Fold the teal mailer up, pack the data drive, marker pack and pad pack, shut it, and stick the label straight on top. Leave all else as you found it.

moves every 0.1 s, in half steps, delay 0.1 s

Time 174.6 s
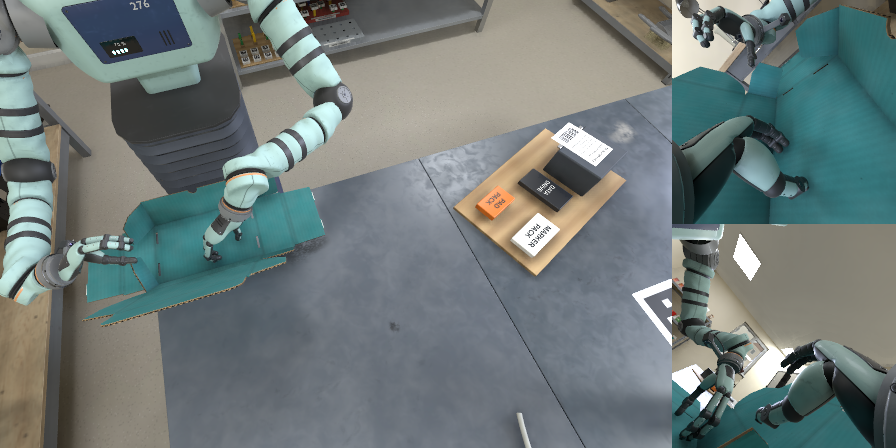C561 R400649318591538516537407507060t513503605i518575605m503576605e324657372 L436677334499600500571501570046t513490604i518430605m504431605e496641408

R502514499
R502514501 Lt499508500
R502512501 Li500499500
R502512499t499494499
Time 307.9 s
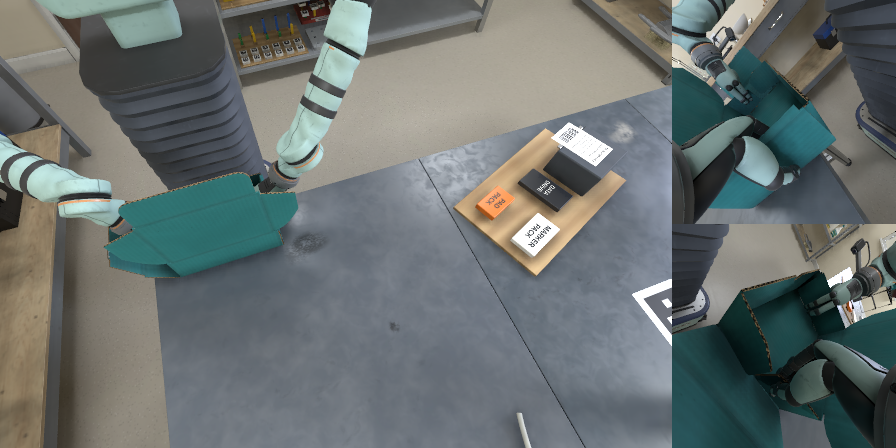C561 R408672330492595470592519534000t513533604i518542605m505542604e327613365 L458676358501600501591499541017t513474603i518448606m503442604e506579407

L499506502
L499512502
L498514501
L498510501
L500512500
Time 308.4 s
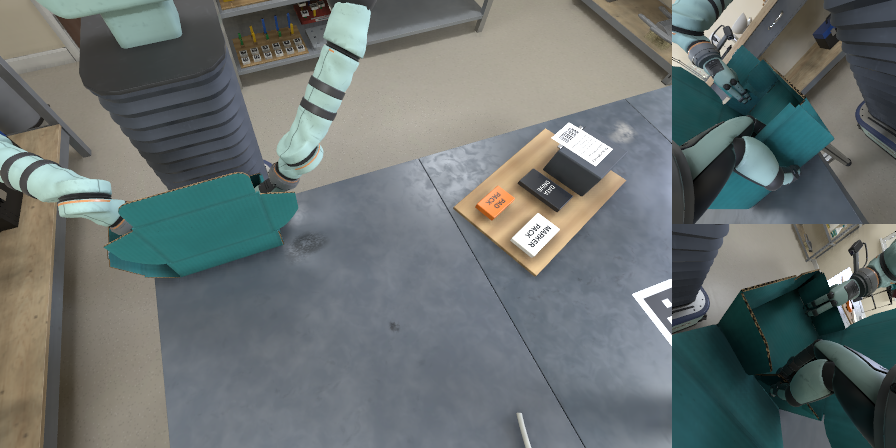C561 R408672330492595470592519534000t513533604i518542605m505542604e327613365 L457677358501600501591499541017t513474603i518448606m503442604e505580407

L500514500
R493514498 L501516502t501495498i499508497
L502518501
hold
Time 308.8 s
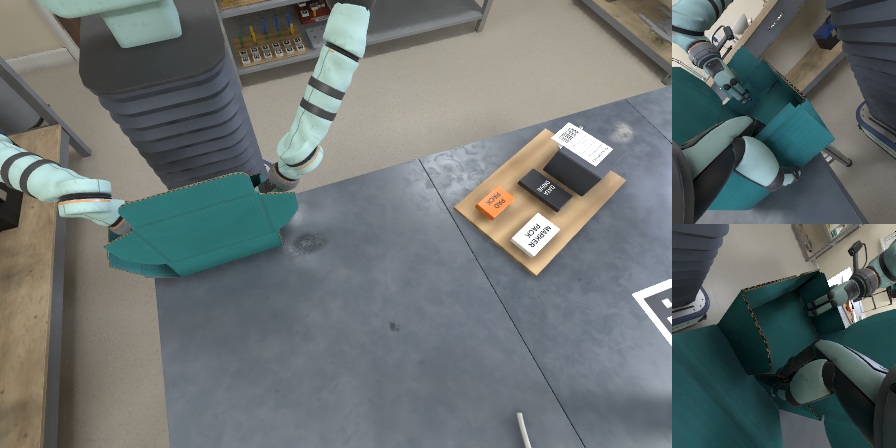C561 R408672330492595470592519534000t513532604i518542605m505542603e327613365 L457677358501600500591499541018t513476604i518449605m503442604e505581407

hold
L504518501
hold
L505520503
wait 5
L505518503499500496500
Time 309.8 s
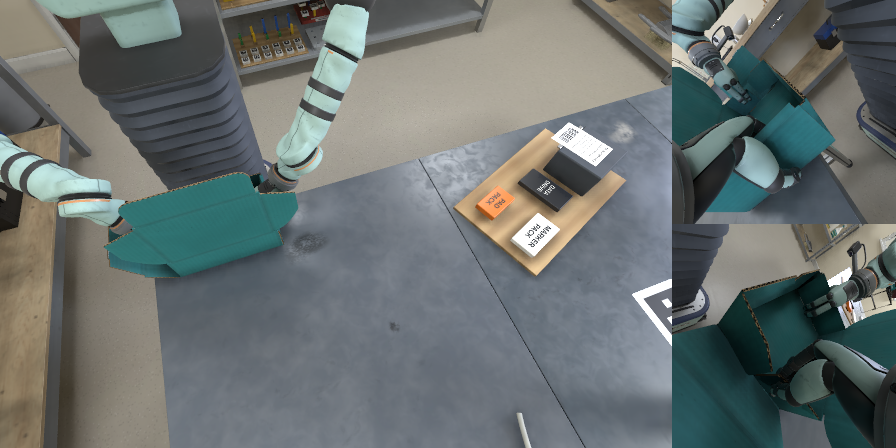C561 R408672331492595470592519534000t513533604i518542605m505542604e327613365 L457677358500600500591500541018t513477603i518450604m503442604e505581407

L505518503495500495500
L505520503492500494500
L507520502490498494500
L507520502490498494500
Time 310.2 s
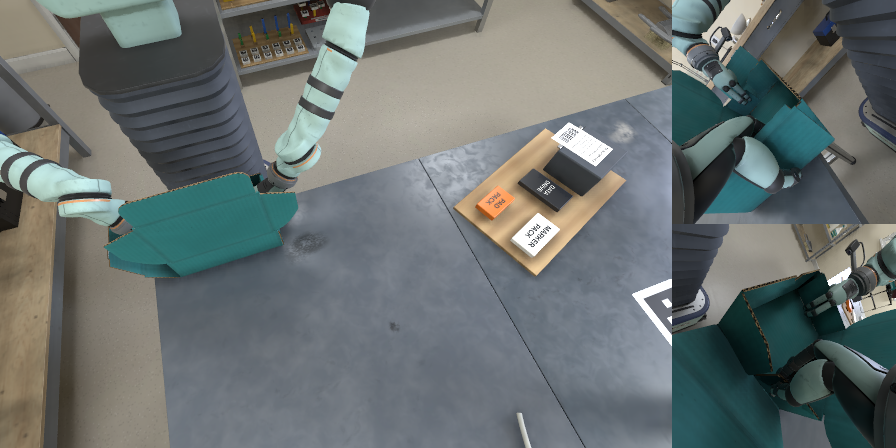C561 R408672331492595470592519534000t513533604i518542605m505542604e327613365 L457677358502600496591500541019t512478603i518451604m503442604e505581407

L507520502490500492500
L508520500488500493500
L508520500488500493500
L508520500488500493500
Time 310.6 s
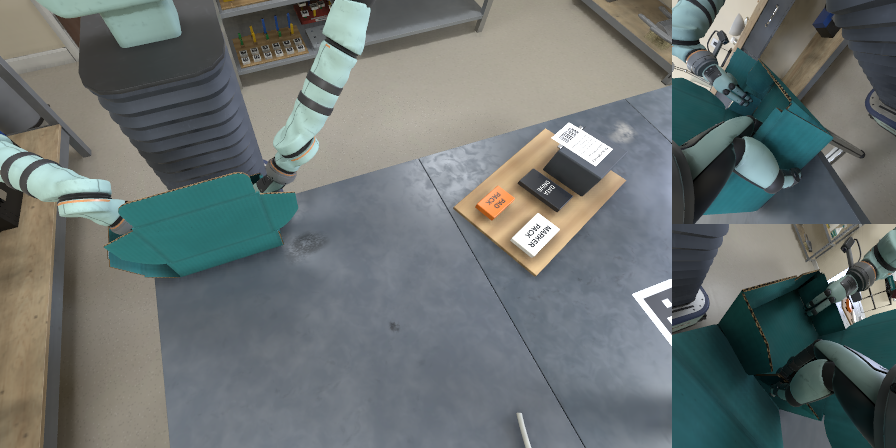C561 R408672331492595470592519534000t513533604i518542605m505542604e327613365 L457677358505599487591501541018t512477603i518451603m503442604e506579408

L508520500488500493500
L508520500488498493500
R493516496 L510520497490498492500
L510520497490500492500
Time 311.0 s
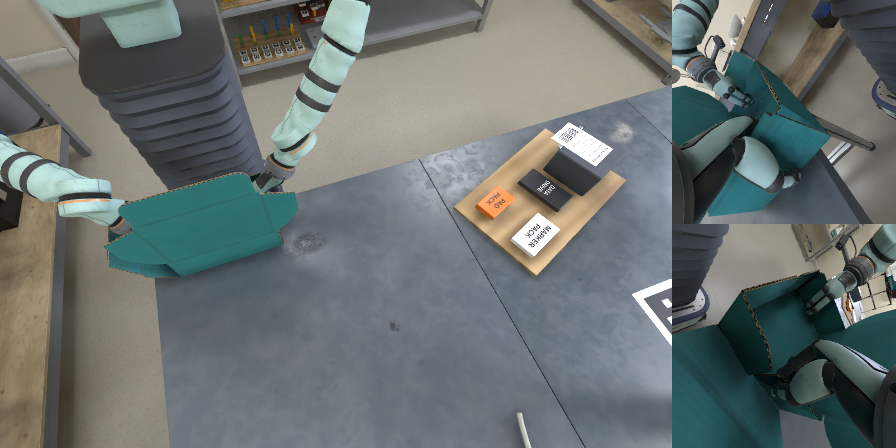C561 R408672331492595469592519534000t512533604i518542605m505542604e327613365 L457677359508597478591502541018t512477603i518451603m503442604e506578407

L510520497490500492500
L510520497490498492500
L509520495492498494500
L511520495495500495500
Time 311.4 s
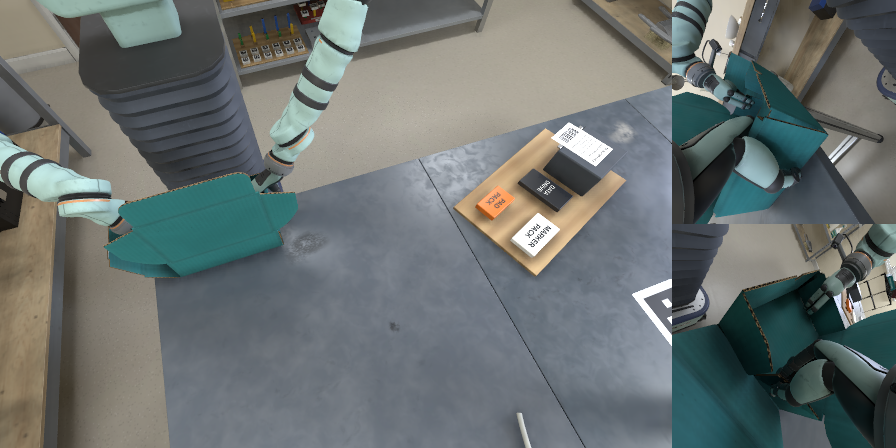C561 R408672331492595469592519534000t512533604i518542605m505542604e328614365 L457677359511595470591502541018t512477603i517451603m503442604e505576405

hold
L511518495499498496500
hold
L509520495
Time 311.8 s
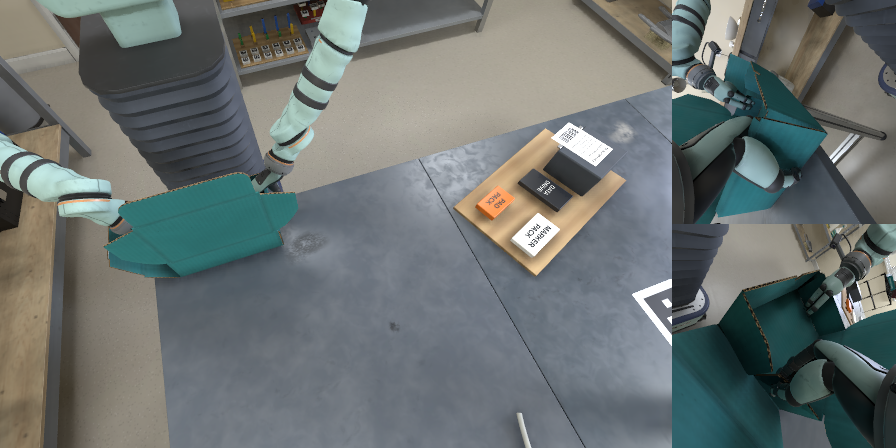C561 R408672331492595469592519534000t512533604i518542605m505542604e328614365 L457677359511594468591503541018t513477603i517451603m503442604e505576405

L509520495
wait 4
L505506497501500498500t501490498i500506499m500501500
L507510496501502496500
L507508496t501490498i500508499
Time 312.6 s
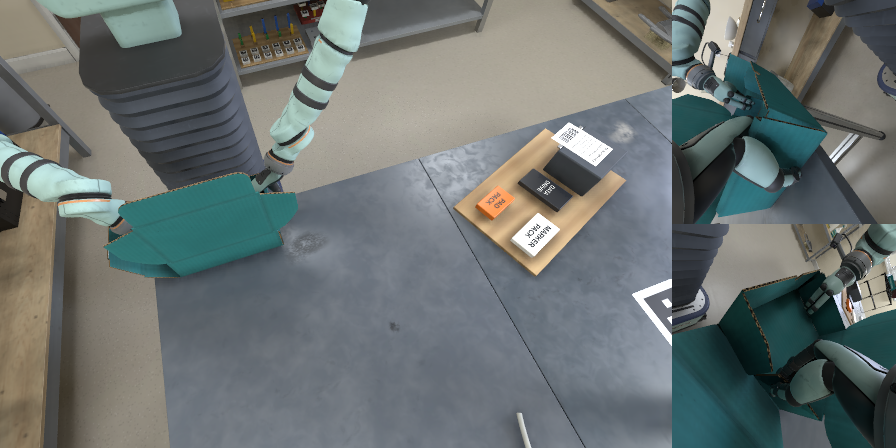C561 R408672330492595470592519534000t513532604i518542605m505542603e327614365 L457677359512594468592502540017t513476603i517451604m503442604e505575405

L508504498499502496500m500501500
R493514498 L506502498t501490498i500509498m500501500
L506500498501502498500t501490498i499510497m500502500
L504498499501504498500
